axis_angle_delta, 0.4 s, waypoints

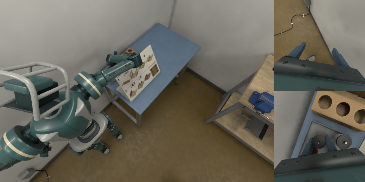R 262 -563 902, 21 -29 -93, -82 -57 0, 39. L 225 383 667, 26 22 -94, 76 -65 5, 90. Base. Camera -418 -126 1975, 29 -31 -90, -75 -66 -2

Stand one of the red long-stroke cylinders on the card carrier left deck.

right position: 0.0 -0.9 2.5; rotation: 0.90 -0.35 -0.27 3.8; gripper: 3.2
left position: 0.0 0.0 0.0
base: 0.0 0.0 0.0
